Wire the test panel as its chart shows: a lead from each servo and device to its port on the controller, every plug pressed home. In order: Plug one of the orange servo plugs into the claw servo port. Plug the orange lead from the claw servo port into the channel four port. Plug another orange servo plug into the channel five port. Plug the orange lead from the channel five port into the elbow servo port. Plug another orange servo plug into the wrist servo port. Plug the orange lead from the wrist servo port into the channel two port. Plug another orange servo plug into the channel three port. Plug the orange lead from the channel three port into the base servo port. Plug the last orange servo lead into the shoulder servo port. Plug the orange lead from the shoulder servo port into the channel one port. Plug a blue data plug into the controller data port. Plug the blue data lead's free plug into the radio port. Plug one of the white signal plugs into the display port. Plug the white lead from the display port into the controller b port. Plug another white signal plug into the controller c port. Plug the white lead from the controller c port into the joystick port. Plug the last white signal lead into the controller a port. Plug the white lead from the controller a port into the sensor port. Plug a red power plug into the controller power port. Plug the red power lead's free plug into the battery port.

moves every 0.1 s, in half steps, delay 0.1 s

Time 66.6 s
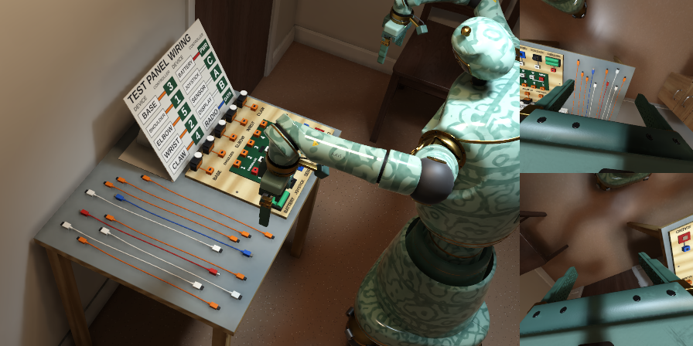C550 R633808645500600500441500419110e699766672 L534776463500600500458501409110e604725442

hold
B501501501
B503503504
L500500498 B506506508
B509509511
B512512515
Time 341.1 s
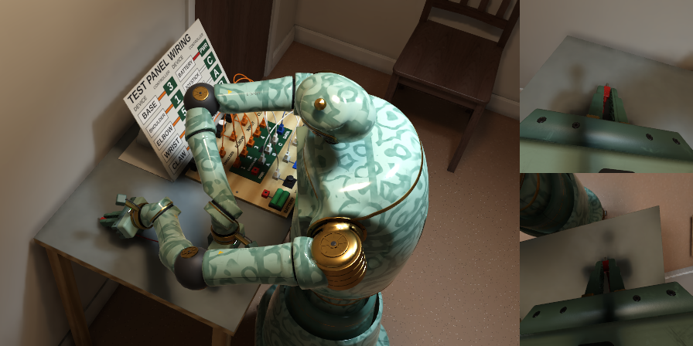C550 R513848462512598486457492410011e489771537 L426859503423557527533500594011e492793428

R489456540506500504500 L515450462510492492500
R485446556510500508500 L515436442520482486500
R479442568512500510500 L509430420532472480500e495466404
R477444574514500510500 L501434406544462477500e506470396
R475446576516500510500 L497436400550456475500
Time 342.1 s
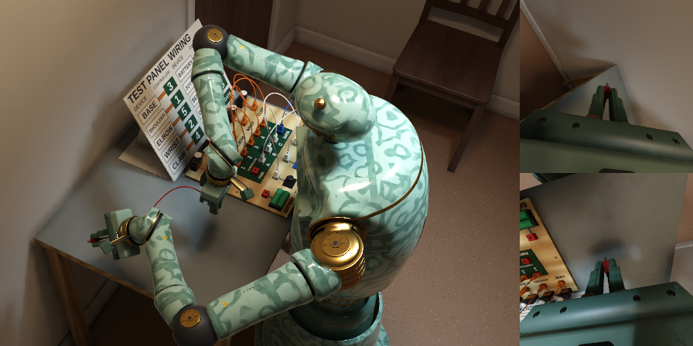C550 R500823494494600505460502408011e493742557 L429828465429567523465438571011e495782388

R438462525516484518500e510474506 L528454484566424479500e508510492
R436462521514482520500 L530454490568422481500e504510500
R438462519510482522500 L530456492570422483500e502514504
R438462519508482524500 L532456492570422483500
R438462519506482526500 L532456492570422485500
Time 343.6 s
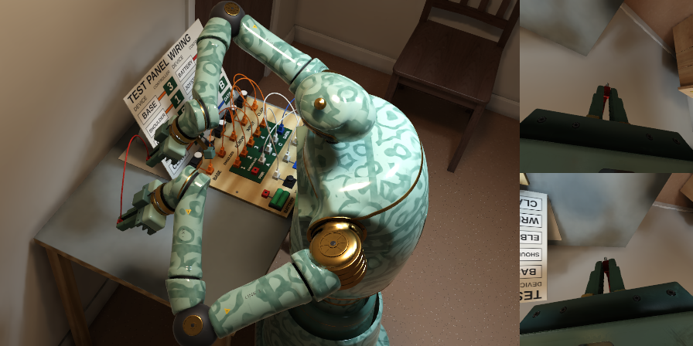C550 R459799508443582502497500400011e502738577 L448799458429570502497500400011e495786391

hold
hold
B493500494
B481500482
L508496500 B468500470
B457500459
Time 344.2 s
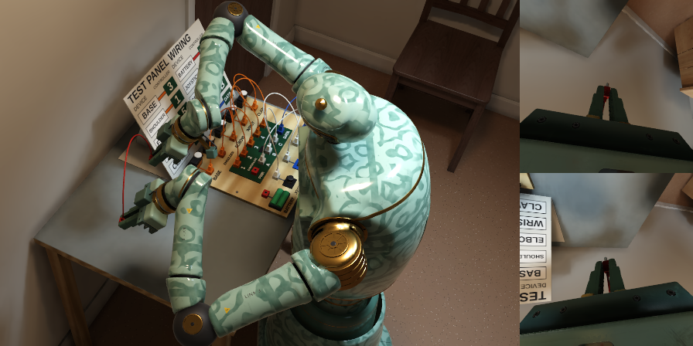C550 R462799511443582504495501400011e508738579 L450799461429571504495500400011e497786393

B448500451
B441501444
B438501441
B438501441
B439501443
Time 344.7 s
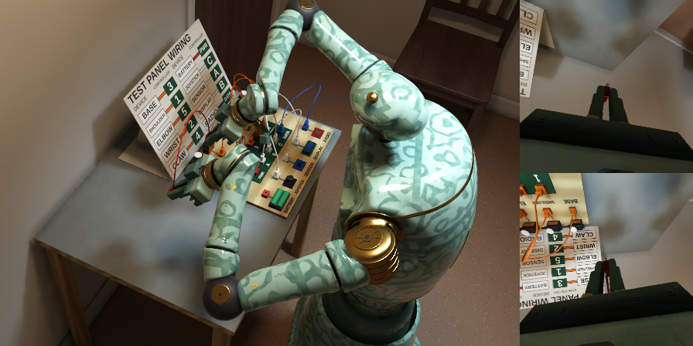C550 R499799532444582514477500403011e555738590 L478799485431570516477500403011e510786409

B444500448
B453500455
B465500466
L494502500500500498500 B476500478
B489499490
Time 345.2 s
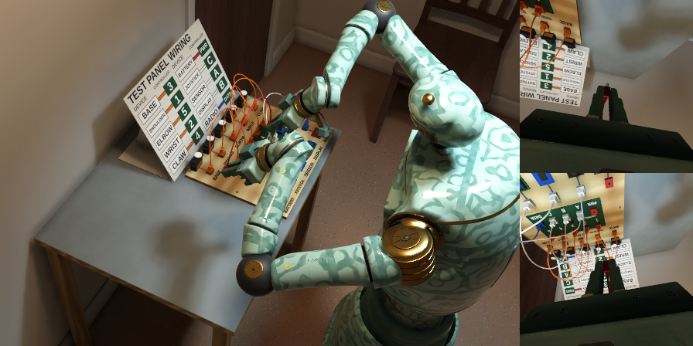C550 R537798545447582523460500408011e602738593 L508798503435570528460499408011e526786423

L498500500
hold
hold
hold
hold
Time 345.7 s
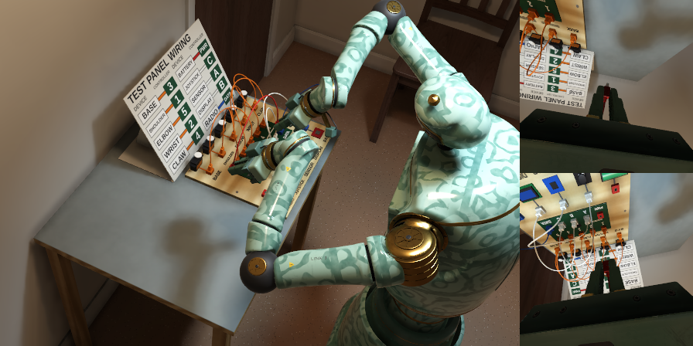C550 R540799546448582524458500409011e607738593 L511799505436571529458500409011e528786424

hold
hold
hold
R498512502 L512506498500500498500
R492530506500500502500 L526516498498500496500
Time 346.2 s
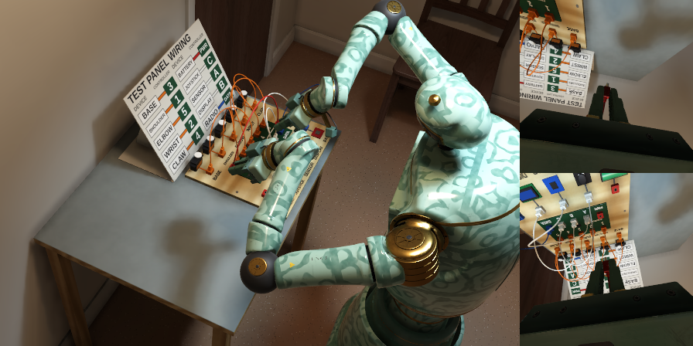C550 R540799546448582524458500409011e607738593 L511799505436571529458500409011e528786424

R482558510502500504500 L544530499496500494500
R476580514502500504500 L558540499496500490500
R476596514502500504500 L556548499496498488500
R476602514 L546550499494498488500
R478604512 L530548500494500488500
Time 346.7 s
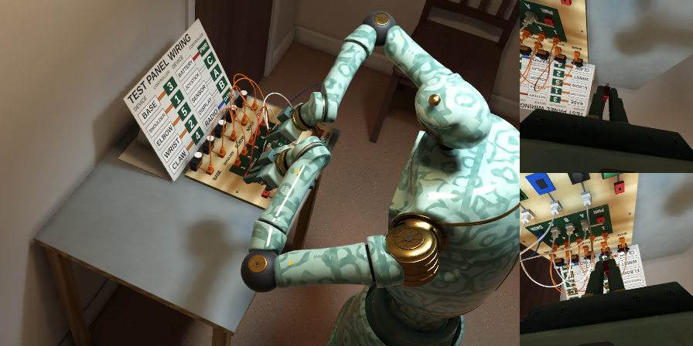C550 R535815549447581525458501409011e602750593 L522807504440576527459500409011e528788426

R480602510500500502500 L518544500494500488500
R486590506e488558490 L510534500496500490500
R492576504500498502500 L506522498498500494500
R498552502 L502510498
R502530500
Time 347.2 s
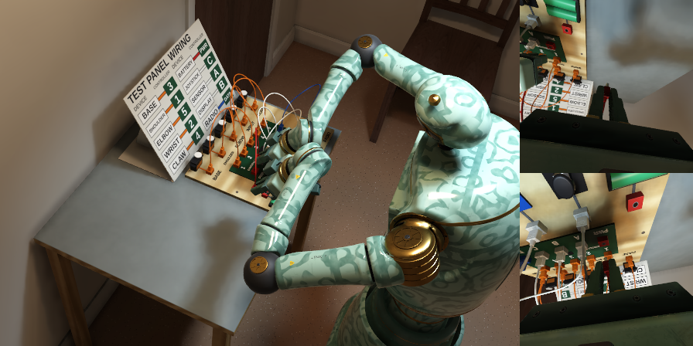C550 R530840552446580526457500410011e599767591 L527817504447582523459500409011e530792427

R502514500
hold
hold
hold
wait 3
R498502500
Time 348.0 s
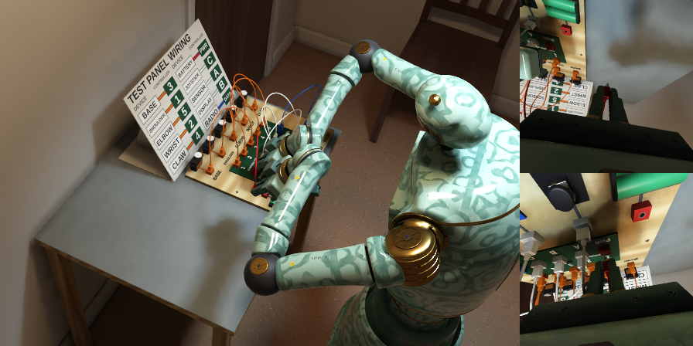C550 R530845552445580525458500409011e599770591 L527818504447582523459500409011e530793427

R496506500
R496508498 L502500500
R500508500
R502508500
R502508500
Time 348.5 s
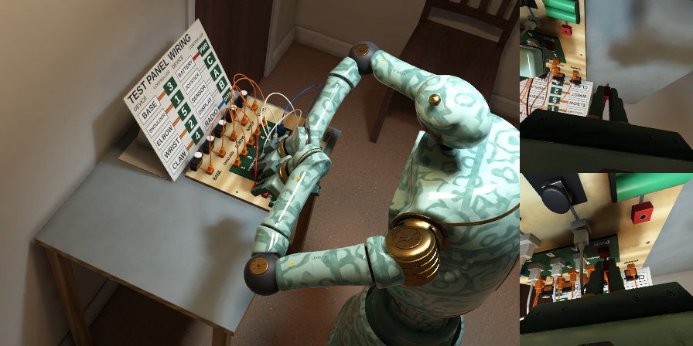C550 R529847552445580525458500409011e598771590 L527818504447582523459500409011e530793427

R500508500
R500508500
R502512500
R502518500
R502522500
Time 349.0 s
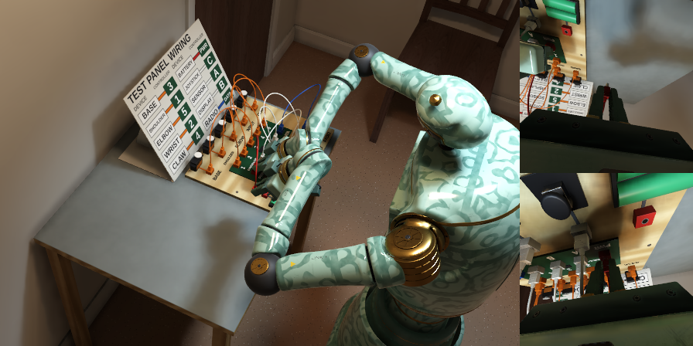C550 R529848552445579526458500409011e598773590 L527818504447582523459500409011e530793427

R502522500
hold
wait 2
R500506500
R500502500498500496510
R500500500498500498508
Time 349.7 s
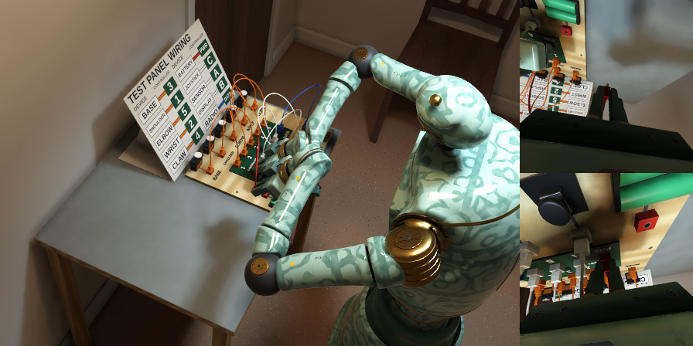C550 R529850552445579526458500409011e598774590 L527818504447582523459500409011e530793427

hold
hold
R500498500
R506488496
R514476494e500478504
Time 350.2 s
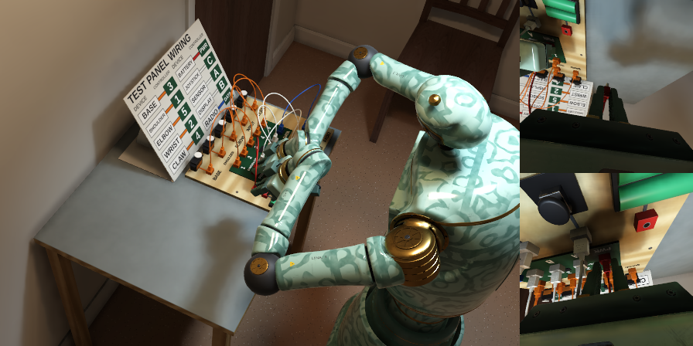C550 R529850552445580525458500409019e598774590 L527818504447582523459500409011e530793427

R526452494498500496500
R534428495496500492500
R536408501494500488500
R534398509494500484500
R532390512492500482500
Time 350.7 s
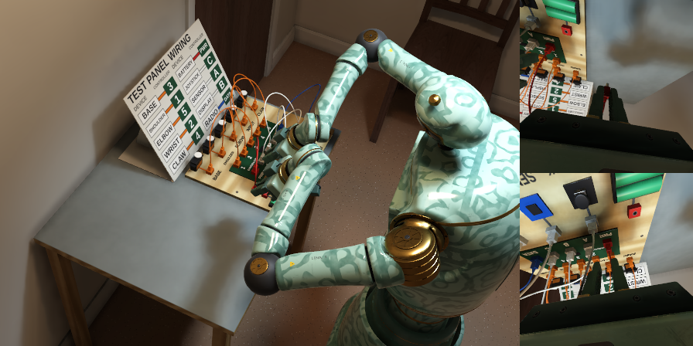C550 R537832551450584523458500409019e602763594 L527818504447582523459500409011e530793427

R532390516492502480500 L504500504
R534402529492502482500 L514502522
R535418545494500488500 L525506542
R539436565496500492500 L539512569e513508576
R539452577 L549518585e523512592
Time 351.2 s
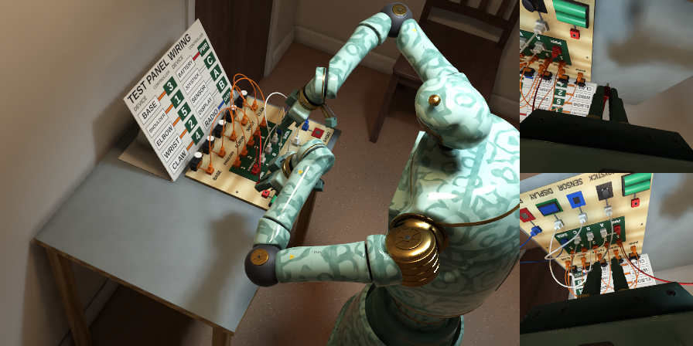C550 R546807559462591517458499409019e615745600 L530819511448582523459500409011e530793432

R537460575 L549526587e531518588
R531468566 L541538579
R521478546 L521562556
R512488526 L503580534
L494586516
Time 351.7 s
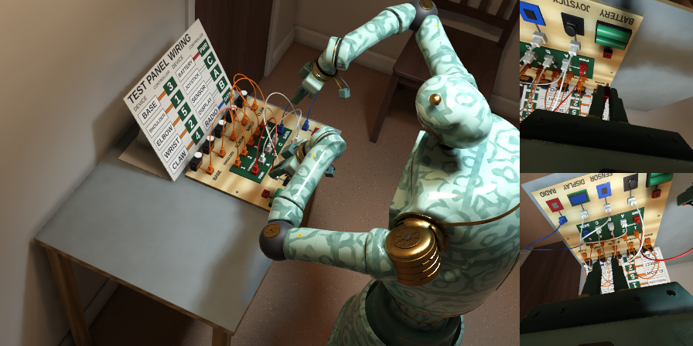C550 R554799575463591516458499409019e633745608 L540831530448582522460499408011e539798452

R502498502 L492580506
L494558502
L498534500
L498514498
hold
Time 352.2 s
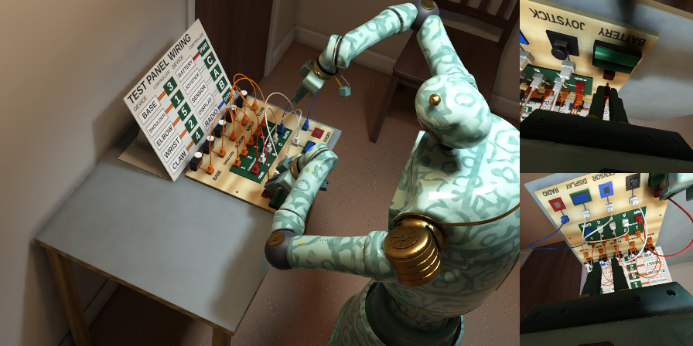C550 R554799576463591517458500409019e634745608 L538847532448582523460500409011e543805451

hold
hold
hold
hold
hold
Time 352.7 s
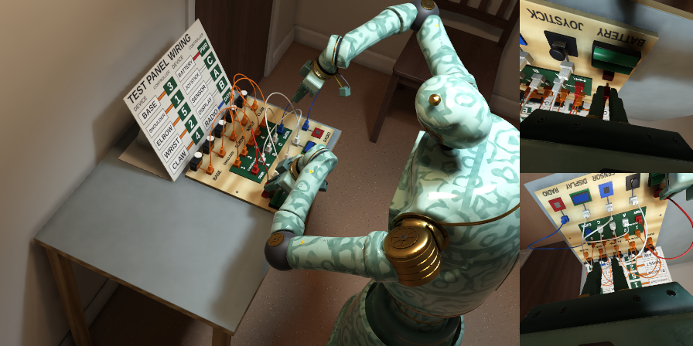C550 R554799576463591517458500409019e634745608 L538847531448582523459500409011e543806451

hold
hold
hold
L502510500
L500518500
L500516500
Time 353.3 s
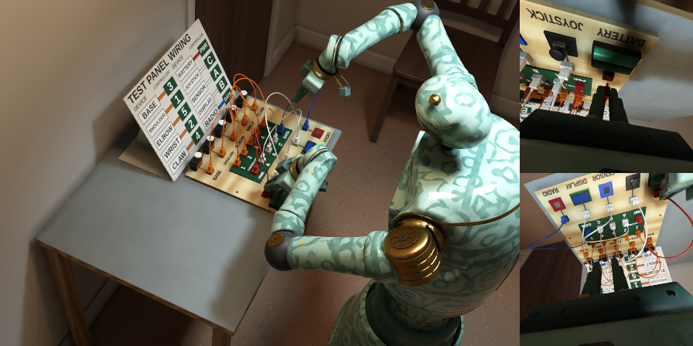C550 R554799576463591517458500409019e634745608 L538848531448582523460500409011e543806451

L500510500
L500508500
L500510498
L500514498
L500520498
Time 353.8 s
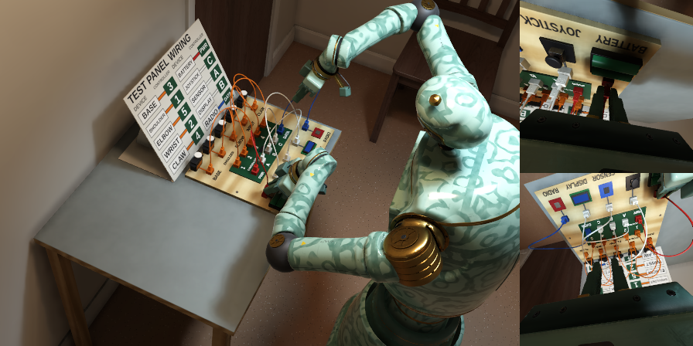C550 R554799576463591517458500409019e634745608 L538850532447582523460500409011e543807450

L500522498
L500522498
L500516498
hold
hold
hold
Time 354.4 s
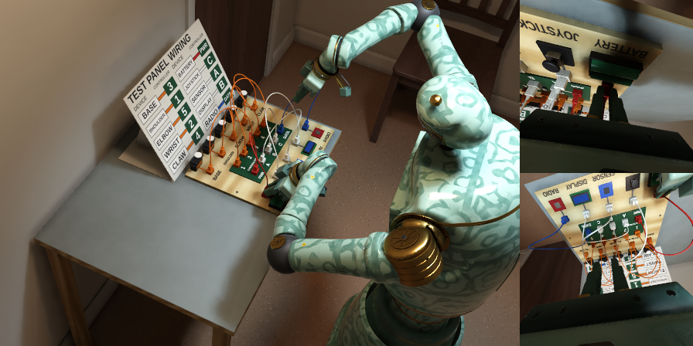C550 R555799576463591517458500409019e634745608 L538852532446581524460500408011e544808450

L500508498
L500502500498502498510e494492502
L500500500498502498508
L500496500
R502494498 L508486496
R500490500 L516474494
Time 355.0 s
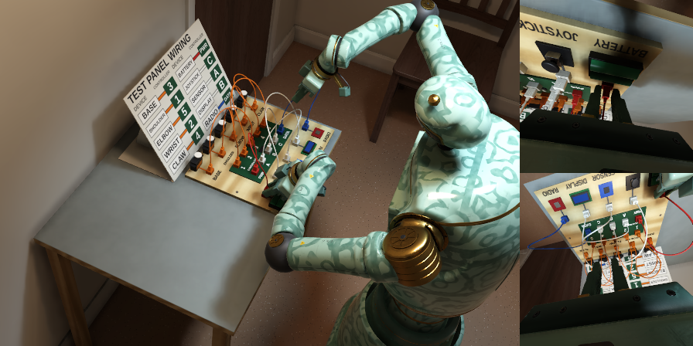C550 R554799576463591517458500409019e634745608 L538852532447582524459500409019e543807450

R500484500 L522450490
R502480500 L524424488502498502500
R502478498 L520400490502498504500e490476516
R500478498 L516388494502500506500e484460524
R500480500 L510380498502502508500e474434530
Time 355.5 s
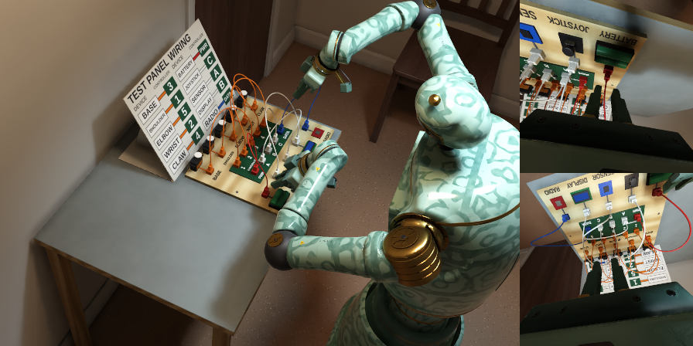C550 R554795576463591517458500409019e634743608 L543836529447581524459501409019e542805451

R500478500 L506380498502500508500e456380527
R500478500 L506378496502500506500e450328523
R500478500502500500531 L506376494502500506531e462304515
R502482498 L506386494502500506500e484320504
R502482498 L506394494502500506500e502364500
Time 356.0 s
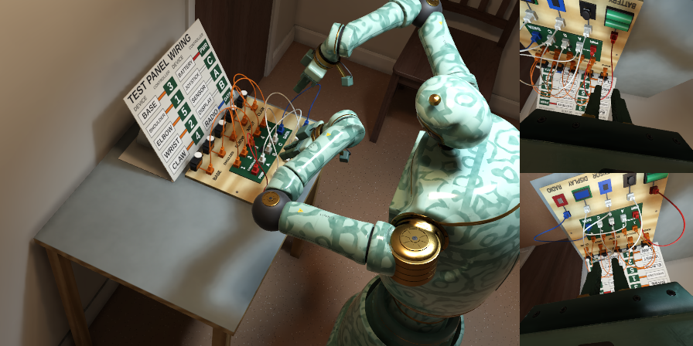C550 R554789576463591517458500409034e635740607 L545804529442577528457500410028e532771457

R500486500 L506418496
R500490500 L504448498
L500474500
L500490500500500502500
hold
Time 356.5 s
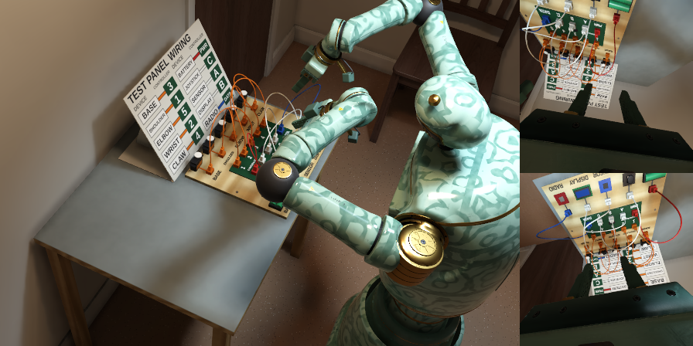C550 R554786576463591517458500409050e635739606 L546786528440575529457500410050e533749457

hold
hold
L502500498
hold
hold
hold
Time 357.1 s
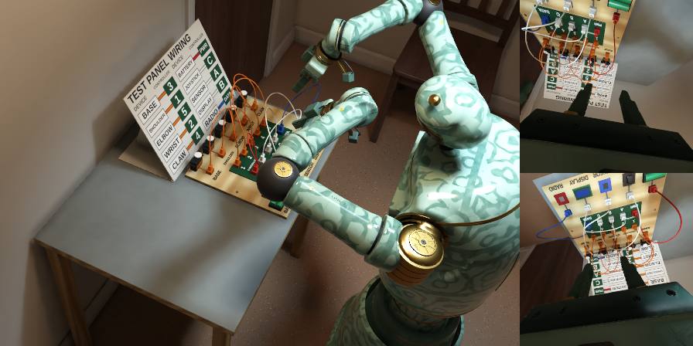C550 R554786576463591517458500409050e635739606 L546786528439574529457500410050e533749457

hold
hold
hold
hold
hold
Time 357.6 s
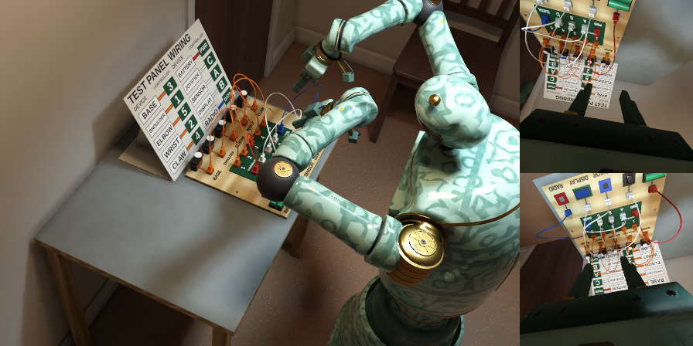C550 R554786576463591517458500409050e635739606 L546786528439574529457500410050e533749457

hold
hold
hold
hold
hold
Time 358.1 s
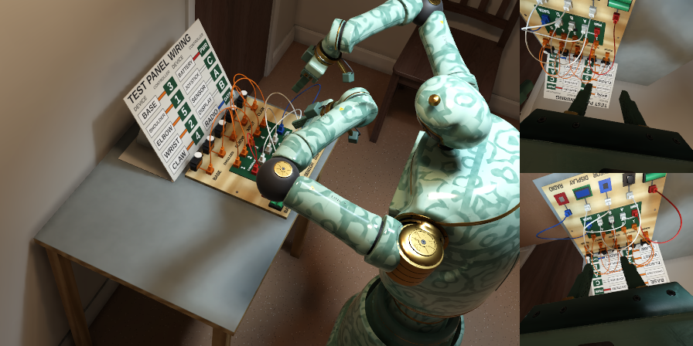C550 R554786576463591517458500409050e635739606 L546786528439574529457500410050e533749457

done
